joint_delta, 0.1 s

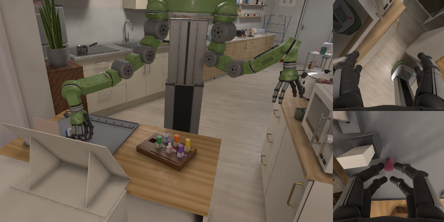R joints 38 37 21 31 152 112 -59, 538 -508 38, 5 16 -99, -96 28 0, 20, tips 19 -16 148, 18 20 147, -18 10 147, -18 -11 147. L joints 45 -15 84 60 70 -159 141, 391 509 254, 15 15 -98, 46 -89 -6, 126, tips 18 74 147, 18 -74 147, -18 -74 147, -18 74 147. Torso joints 800. Base. Camera 1491 -75 672, -90 -3 -43, -5 100 4

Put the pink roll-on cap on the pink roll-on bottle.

R500496509502495510496482t499511495i500486495m500488495r500508495
